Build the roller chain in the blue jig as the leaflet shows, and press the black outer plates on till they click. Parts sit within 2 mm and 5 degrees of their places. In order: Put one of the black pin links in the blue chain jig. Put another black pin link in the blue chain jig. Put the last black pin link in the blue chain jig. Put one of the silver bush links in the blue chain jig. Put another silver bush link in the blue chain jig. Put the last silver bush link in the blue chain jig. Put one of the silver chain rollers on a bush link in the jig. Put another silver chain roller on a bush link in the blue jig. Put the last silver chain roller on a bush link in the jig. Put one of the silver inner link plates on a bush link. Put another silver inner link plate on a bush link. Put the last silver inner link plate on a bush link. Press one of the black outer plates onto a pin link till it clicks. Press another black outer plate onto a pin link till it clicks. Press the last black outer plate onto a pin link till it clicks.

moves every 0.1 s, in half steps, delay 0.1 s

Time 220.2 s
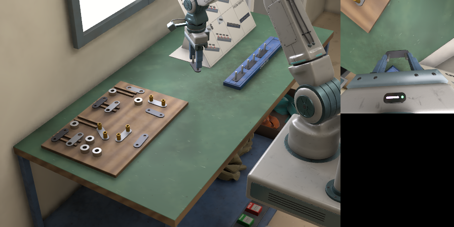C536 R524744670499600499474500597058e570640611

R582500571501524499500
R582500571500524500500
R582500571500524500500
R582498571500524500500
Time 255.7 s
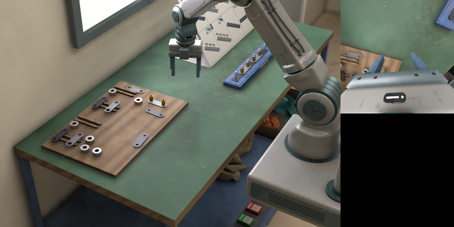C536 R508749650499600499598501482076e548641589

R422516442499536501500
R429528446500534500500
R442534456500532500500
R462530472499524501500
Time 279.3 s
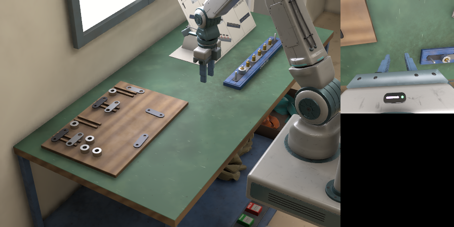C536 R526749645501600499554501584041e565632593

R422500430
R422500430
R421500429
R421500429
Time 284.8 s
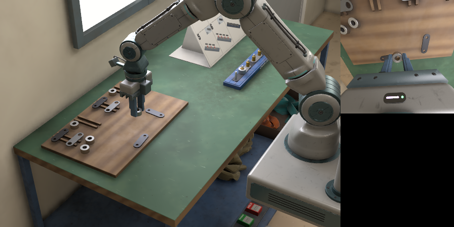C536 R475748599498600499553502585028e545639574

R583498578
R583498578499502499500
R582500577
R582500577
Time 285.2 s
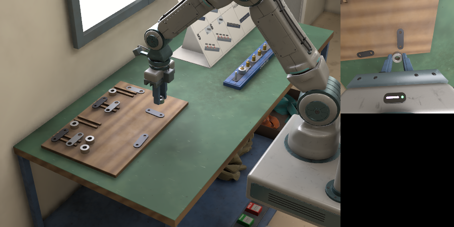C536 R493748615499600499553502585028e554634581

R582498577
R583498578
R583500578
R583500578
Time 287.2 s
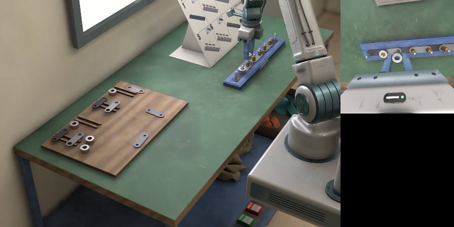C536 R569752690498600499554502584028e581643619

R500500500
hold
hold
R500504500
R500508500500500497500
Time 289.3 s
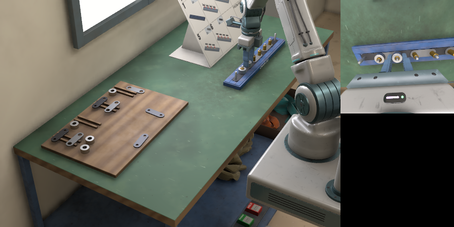C536 R570761690499600499554501584028e579646622

R500504500
hold
hold
R500500500
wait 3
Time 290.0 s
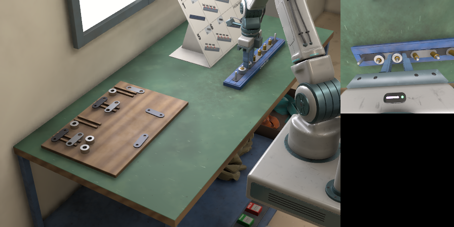C536 R570761690499600499554501584028e579647623

R500500500500500500515
R500500500500500500512
hold
hold
R500496500
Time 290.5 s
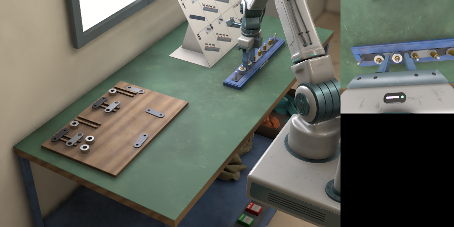C536 R570761690499600499554501584040e579647623

R500488500
R499474499
R493452493
R481442483500502500500
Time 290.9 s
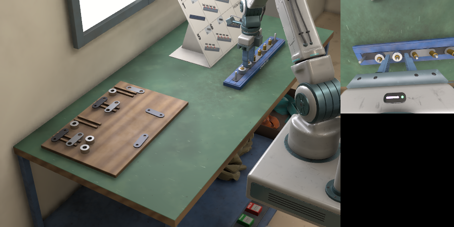C536 R569759690499600499554501584040e579645621

R461454465500506500500
R442474450500506500504
R427488437500506500500
R420496433500506500500
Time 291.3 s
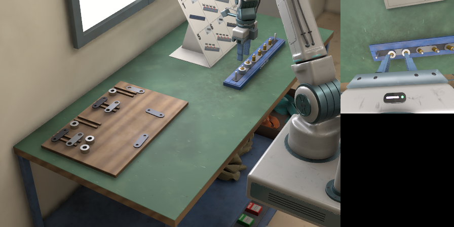C536 R560749681499600500556501583044e576638611

R418500432499508501500
R418500429499508501500
R418500429500506500500
R418500429500506500503
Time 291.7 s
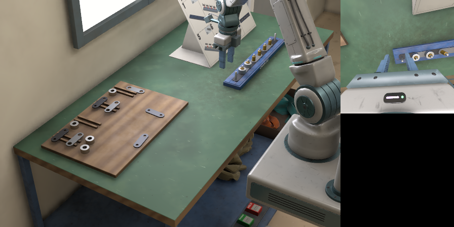C536 R543749666499600499561501579044e569635602

R417500430499506499500
R417500430500506500494
R417500430500506500500
R418500429499508501500
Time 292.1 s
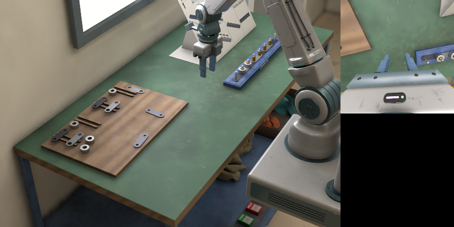C536 R525749651500600500564500576041e563634594

R420500430499508501500
R420500430500506500500
R417500430500506500500
R417500430500506500500
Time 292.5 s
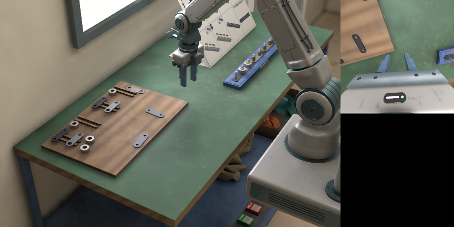C536 R508749636500600499568501573041e556635587

R418500429500506500500
R417500430499506501500
R417500430499508501500
R420500430500508500500
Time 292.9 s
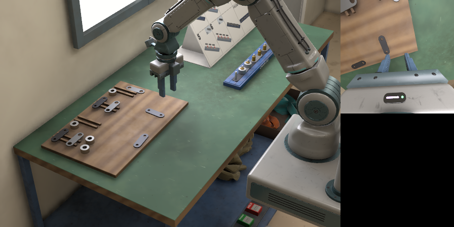C536 R490749620500600499572501569041e548638581

R418500429500506500500
R418500429500506500500
R417500430500506500500
R417500430499506501500
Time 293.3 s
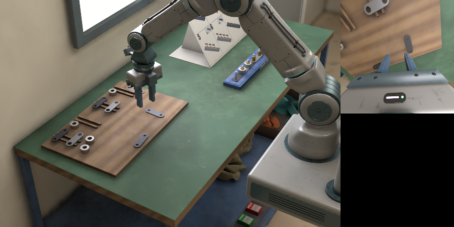C536 R475749607501600499575500566041e541642575

R418500429499506501500
R418502429500506500500
R418506429501506501500
R418512429501506501500
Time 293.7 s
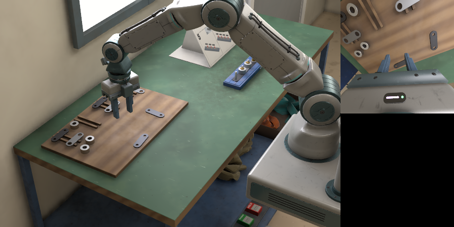C536 R457749592501600498578501562041e532650569

R418522429499506501500
R421532432499508501500
R428536439500508500500
R445530451
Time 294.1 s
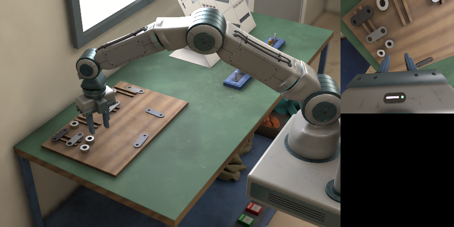C536 R438754575501600498582500557041e518668561

R465520469500504503500
R483510485
R493502496
hold
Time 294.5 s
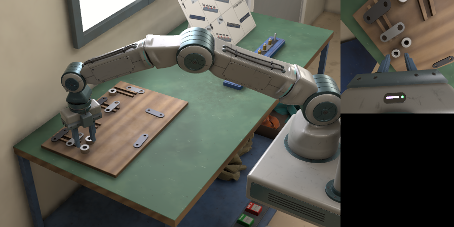C536 R432758569500600498583501555041e516673559

R500500500
hold
R500502500
R499510501499500499500
R499518501
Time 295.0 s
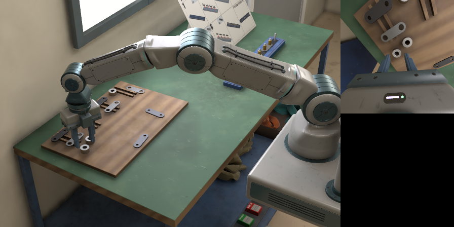C536 R432758569500600498583501555041e515674559

R497524503
R499524501
R501520501
R501514501
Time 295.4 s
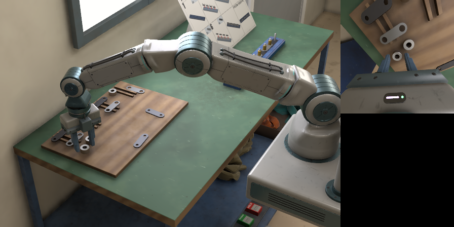C536 R431763570500600497583501555041e514677560

R500508500
R500504500
R500502500
hold
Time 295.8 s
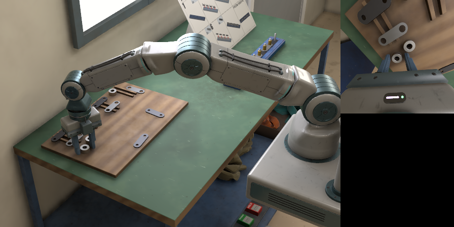C536 R431765570501600497583501555041e514678560

hold
R500498500500500500477
hold
hold
hold
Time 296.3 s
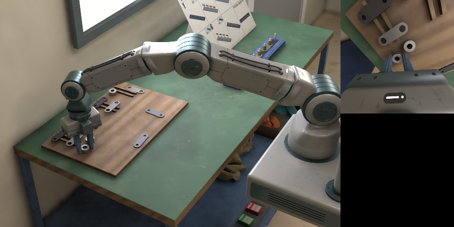C536 R431765570500600497583501555027e514678560

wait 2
R500494500
R501484501
R506462506
R515446513500498500500
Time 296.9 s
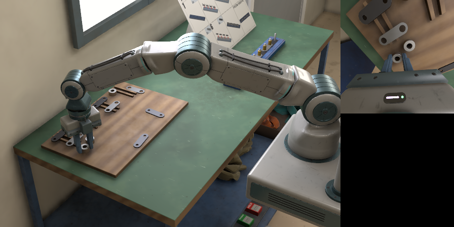C536 R431764570500600497583501555027e514677560

R535438531500496500500
R554440548500494500500
R569454564500494500500e546424517
R578474570500494500500e546432520
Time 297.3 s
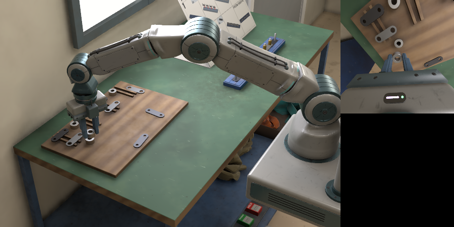C536 R438752576500600498582501558027e520665562

R582490571500494497500
R582496574500494497500
R582498574500494500500
R583498573500494500500
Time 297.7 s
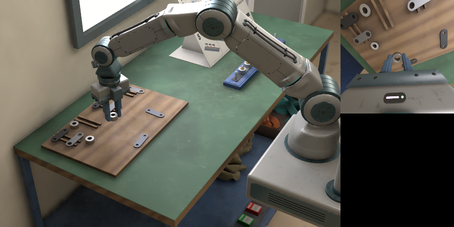C536 R457748593500600498579501562027e532649569

R583498573501494499500
R583500573501494499500
R582500571500494500500
R583498573500494500500
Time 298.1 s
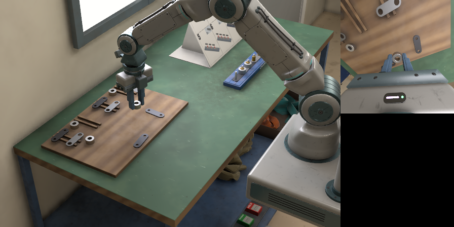C536 R474748608500600498576501566027e542642576

R582498574499494499500
R582500571499494499500
R582500571501494499500
R582500571501494499500
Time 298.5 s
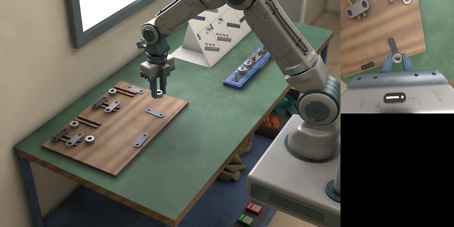C536 R491748624500600498572501569027e550638583

R582498571500494500500
R582500574500494500500
R582498574500494500500
R582500571501494499500
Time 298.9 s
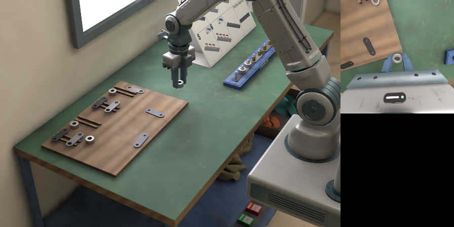C536 R509748639500600498569501572027e558635591

R582500571501494499500
R582500571500494500500
R582498571500494500500
R582500571500494500500
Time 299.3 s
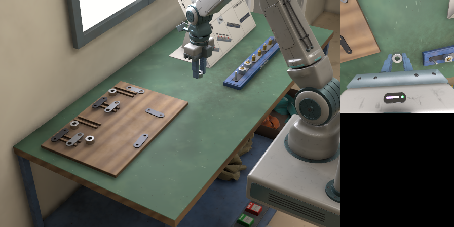C536 R526748655500600499566501575027e565635598

R580500573500494500500
R580500573501494499500
R582498571501494499500
R582498571500492500500
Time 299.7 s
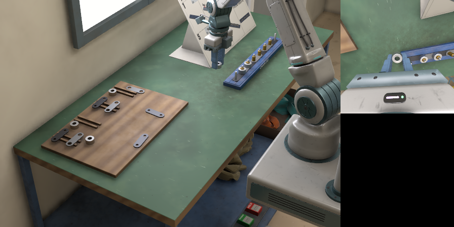C536 R543748670500600499562501578027e571637607

R582500571500494500500
R582502571500494500500
R582504571501494499500
R579506571501494499500
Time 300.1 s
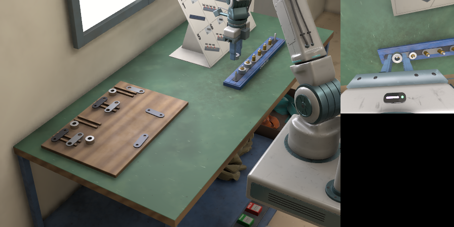C536 R561748686500600499558501581027e578642616

R572512564500494500500
R560518554501494501500
R540516536501496501500
R521510519501496499500
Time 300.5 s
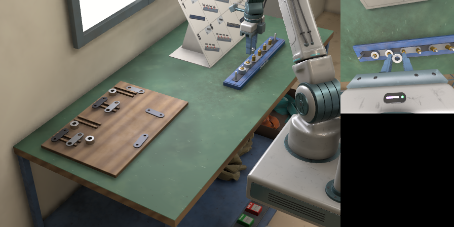C536 R574751698499600499555501584027e583646624

R507504507501498499500
R501500501
hold
hold
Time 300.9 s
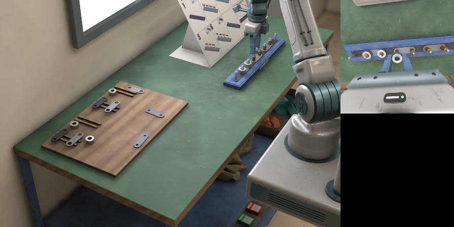C536 R577752700500600500554500584027e584648626

R500500500
R500502500
R500506500499500499500
R500510500
R500512500
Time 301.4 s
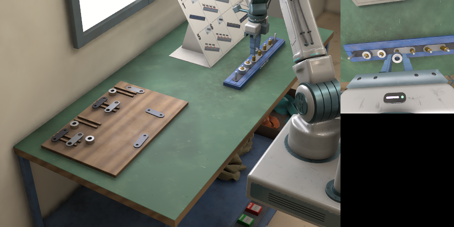C536 R577753700500600499554501584027e583649626

R500512500
R500510500
R500508500
R499506499
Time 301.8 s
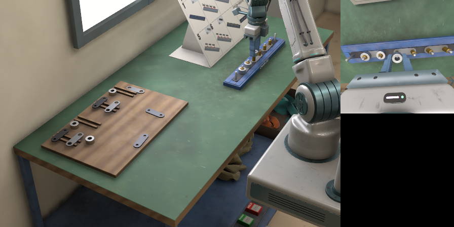C536 R577756701500600499554501584027e583650627

R499504499
R500506500e493502501
R500508500
R500510500
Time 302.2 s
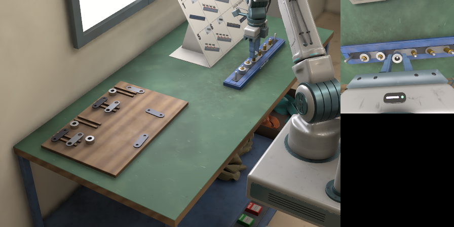C536 R577757700500600499554501584027e582650628

R500512500
R500512500
R500512500
R500510500
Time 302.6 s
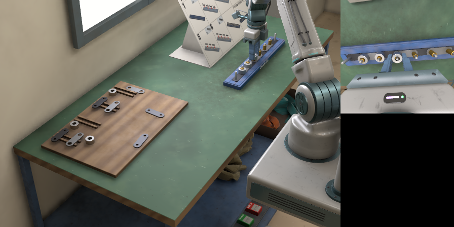C536 R576760700500600499554501584027e582652628

R500508500
R500506500
hold
hold
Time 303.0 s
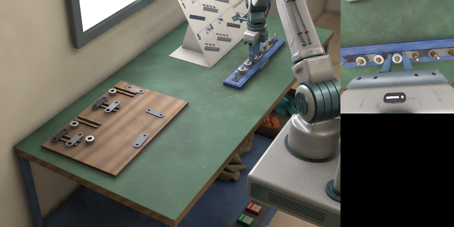C536 R576762700500600499554501584027e582652629

R500500500
hold
R500500500500500500514
R500500500500500500512
hold
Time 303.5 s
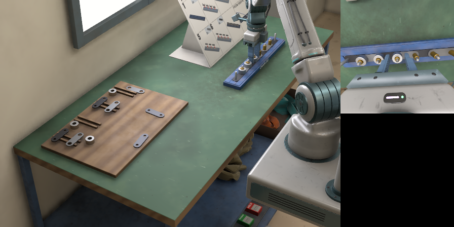C536 R576762700500600499554501584040e582652629

R500490500
R499478499
R494456494
R485444487
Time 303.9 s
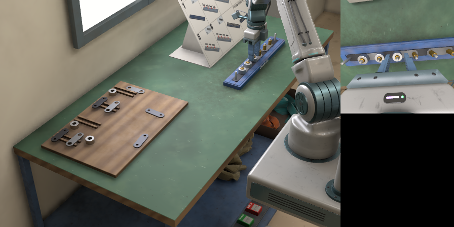C536 R576758700500600499554501584039e582651628

R465450472
R446468455499500501505
R429486440
R420494433
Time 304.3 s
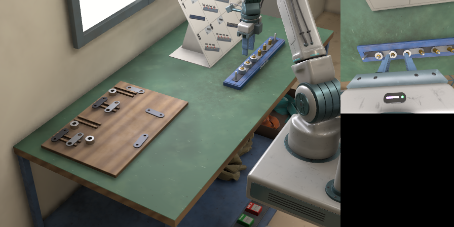C536 R568749693500600499554501584044e580645621

R415498429500500500497
R417500430
R417500430
R414500430
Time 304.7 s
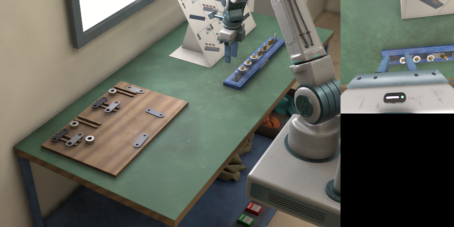C536 R550749678500600499554501584041e573639612

R414500430
R414500430
R414500430
R415500429
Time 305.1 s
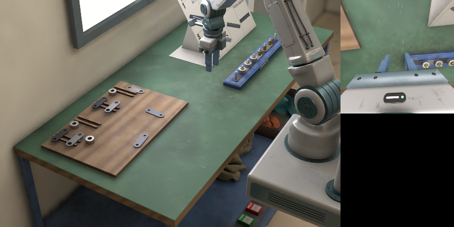C536 R529749661500600499554501584041e565637602

R415500429
R415500431
R415500431
R415500431
